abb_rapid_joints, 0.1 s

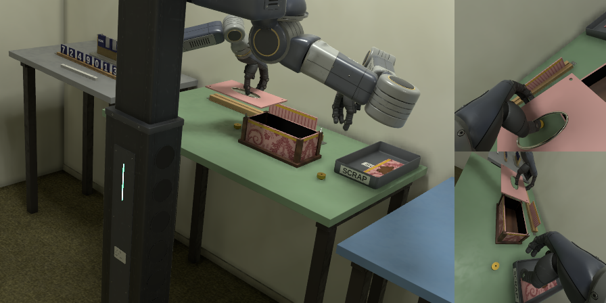R joints 77 76 -95 108 92 -56 -29, 427 -221 175, 1 0 -100, 56 83 1, 35, tips 15 22 124, 23 72 125, 6 72 125, -10 40 66, -22 39 59. L joints 51 49 -82 112 25 -85 47, 482 153 155, -1 -1 -100, -100 0 1, 42, tips 15 -17 124, 24 -74 125, 6 -74 125, -10 -43 56, -22 -42 51. Torso joints 630. Base. Camera -1059 -1070 764, 70 60 -39, 68 -73 10
T_ROB_R: MoveAbsJ [77.0,75.8,-95.0,108.3,91.6,-55.6,-29.0], vmax, fine, tool0;
T_ROB_R: g_MoveTo 35.4;
T_ROB_R: Set_thumb [15.4,21.8,123.9];
T_ROB_R: Set_index [23.4,72.2,125.3];
T_ROB_R: Set_middle [6.1,72.3,125.1];
T_ROB_R: Set_ring [-9.9,39.9,66.1];
T_ROB_R: Set_little [-21.6,39.0,59.5];
T_ROB_L: MoveAbsJ [51.1,48.7,-82.3,111.9,24.7,-85.1,47.4], vmax, fine, tool0;
T_ROB_L: g_MoveTo 41.5;
T_ROB_L: Set_thumb [15.2,-17.4,124.3];
T_ROB_L: Set_index [23.6,-73.8,125.2];
T_ROB_L: Set_middle [6.3,-74.0,125.4];
T_ROB_L: Set_ring [-9.8,-43.3,55.7];
T_ROB_L: Set_little [-22.2,-42.2,51.0];
Set_torso [629.7];
Set_base [0.0,0.0,0.0];

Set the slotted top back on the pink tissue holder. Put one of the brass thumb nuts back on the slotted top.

T_ROB_R: MoveAbsJ [77.5,76.0,-93.0,103.7,98.7,-60.6,-41.3], vmax, fine, tool0;
T_ROB_R: g_MoveTo 35.3;
T_ROB_R: Set_thumb [15.5,21.6,123.9];
T_ROB_R: Set_index [23.4,71.8,125.3];
T_ROB_R: Set_middle [6.0,72.0,125.0];
T_ROB_R: Set_ring [-9.9,39.8,66.1];
T_ROB_R: Set_little [-21.4,38.9,59.5];
T_ROB_L: MoveAbsJ [39.3,49.2,-80.4,108.0,21.5,-87.4,54.0], vmax, fine, tool0;
T_ROB_L: g_MoveTo 26.0;
T_ROB_L: Set_thumb [15.6,-29.3,122.3];
T_ROB_L: Set_index [23.2,-67.5,124.2];
T_ROB_L: Set_middle [6.1,-67.7,123.3];
T_ROB_L: Set_ring [-9.8,-43.5,55.5];
T_ROB_L: Set_little [-21.6,-41.3,50.7];
Set_base [0.1,0.1,0.0];
